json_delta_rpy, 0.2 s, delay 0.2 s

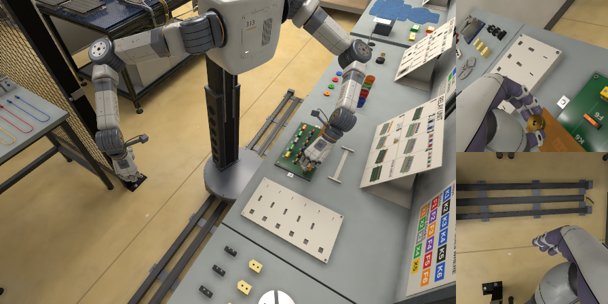R 62 -582 102, -66 24 -71, 67 -24 -71, 96, tips 15 -12 123, 21 106 124, 4 106 125, -13 107 122, -28 104 102. L 496 -14 85, 0 0 -100, -2 100 0, 16, tips 15 -31 124, 24 -62 125, 6 -63 124, -10 -43 56, -22 -42 51. Base. Camera 786 -628 910, -51 37 -78, 60 80 -2

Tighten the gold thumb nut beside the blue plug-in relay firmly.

{"left": {"position": {"x": 0.5, "y": -0.6, "z": -0.8}, "grip": 0.01}}
